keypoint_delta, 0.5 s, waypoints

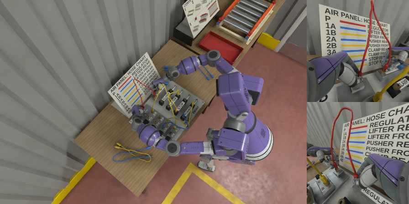R -23 1463 763, -21 72 -66, -96 -3 27, 1, tips 16 36 124, 16 60 125, 6 45 63, -10 44 55. L -110 1464 646, 49 72 49, 70 1 -72, 2, tips 17 -36 124, 16 -59 125, 7 -45 63, -10 -43 56. Base. Camera 2370, -2 90 43, 100 2 0

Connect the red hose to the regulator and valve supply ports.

R499496499505501499497501502t500497500i499503500m500500500r500500500 L500496500503501497497501503t500504500i500496500m500500500r500500500 B500500500
